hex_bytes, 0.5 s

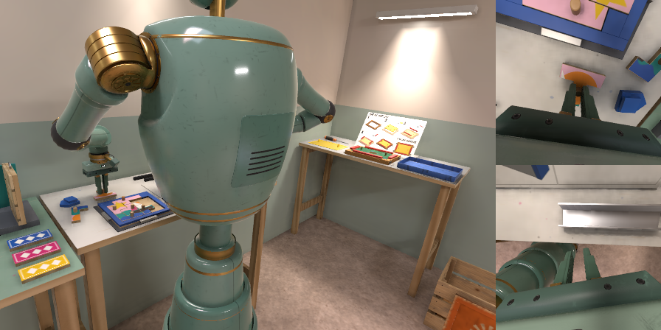R -6 445 1116, -23 97 13, 50 0 87, 20. L -527 488 1024, 0 100 0, -67 0 -74, 11. Base. Camera 516, 2 32 95, 100 -8 0

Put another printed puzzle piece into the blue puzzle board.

800800800800800800D218107F26DB8007F7513FFF800800800
